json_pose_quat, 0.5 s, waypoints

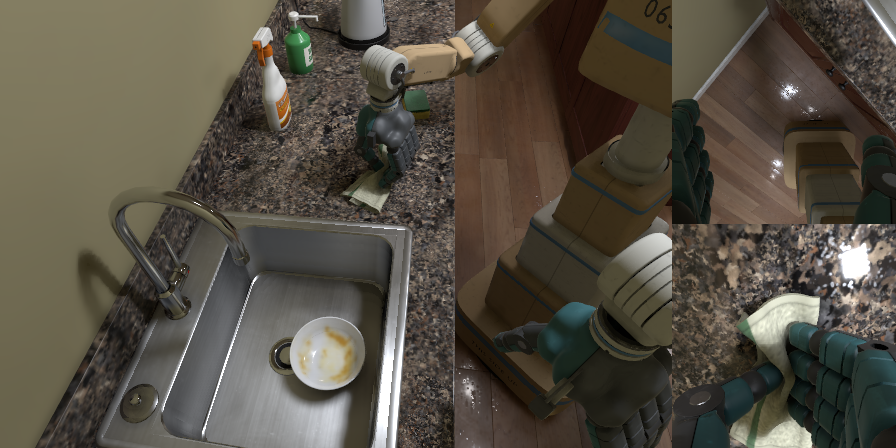R 465 -358 900, 0 1 -100, -47 88 1, 4, tips 0 -14 176, 43 16 182, 14 16 182, -14 16 182, -43 16 182. L 652 242 1037, 0 0 -100, 0 -100 0, 156, tips 0 97 180, 43 -93 183, 14 -93 183, -14 -93 183, -43 -93 183. Camera 974 258 1650, -32 -56 -77, -81 58 -8
{"right": {"position": [0.465, -0.358, 0.900], "rotation": [0.000, 0.243, -0.970, -0.004], "gripper": 0.004, "thumb": [0.000, -0.014, 0.176], "index": [0.043, 0.016, 0.182], "middle": [0.014, 0.016, 0.182], "ring": [-0.014, 0.016, 0.182], "little": [-0.043, 0.016, 0.182]}, "left": {"position": [0.652, 0.242, 1.037], "rotation": [0.001, -1.000, 0.000, 0.001], "gripper": 0.156, "thumb": [0.000, 0.097, 0.180], "index": [0.043, -0.093, 0.183], "middle": [0.014, -0.093, 0.183], "ring": [-0.014, -0.093, 0.183], "little": [-0.043, -0.093, 0.183]}}

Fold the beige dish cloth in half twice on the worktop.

{"right": {"position": [0.466, -0.361, 0.898], "rotation": [0.013, 0.239, -0.969, -0.053], "gripper": 0.011, "thumb": [0.000, -0.021, 0.180], "index": [0.043, 0.017, 0.184], "middle": [0.014, 0.017, 0.184], "ring": [-0.014, 0.017, 0.184], "little": [-0.043, 0.017, 0.184]}}
